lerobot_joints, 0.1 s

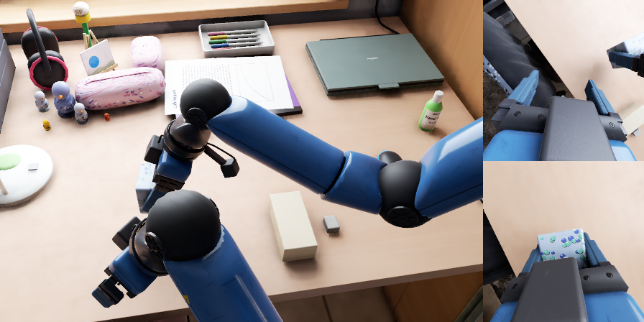R joints -16 28 83 6 -86 -16, 665 -44 843, 36 23 -90, 55 -84 0, 69. L joints -11 8 123 -4 -101 9, 552 122 912, 50 0 -87, 0 -100 0, 94. Torso joints 611. Camera 232 330 1512, 38 -57 -73, -82 -58 2
{"right_j1.pos": -16.4, "right_j2.pos": 27.7, "right_j3.pos": 83.2, "right_j4.pos": 5.5, "right_j5.pos": -86.2, "right_j6.pos": -16.2, "right_grip.pos": 73, "left_j1.pos": -11.0, "left_j2.pos": 8.2, "left_j3.pos": 123.0, "left_j4.pos": -4.5, "left_j5.pos": -100.5, "left_j6.pos": 9.1, "left_grip.pos": 100, "t1.pos": 610.7}

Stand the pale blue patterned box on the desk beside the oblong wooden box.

{"right_j1.pos": -15.4, "right_j2.pos": 20.5, "right_j3.pos": 94.3, "right_j4.pos": 7.9, "right_j5.pos": -91.2, "right_j6.pos": -20.2, "right_grip.pos": 62, "left_j1.pos": -11.0, "left_j2.pos": 8.1, "left_j3.pos": 123.0, "left_j4.pos": -4.5, "left_j5.pos": -100.5, "left_j6.pos": 9.2, "left_grip.pos": 100, "t1.pos": 610.7}
